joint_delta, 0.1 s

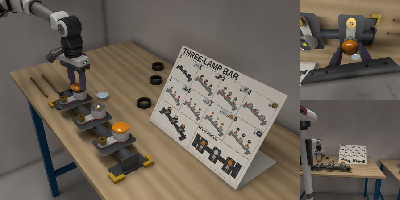R joints -55 101 90 134 81 82 87, 573 -76 118, -1 -1 -100, -25 97 -1, 49. Torso joints 683. Base. Camera 179 -1072 711, 50 68 -54, 80 -59 -1

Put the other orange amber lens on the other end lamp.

R500500500498500500501490 B500500500
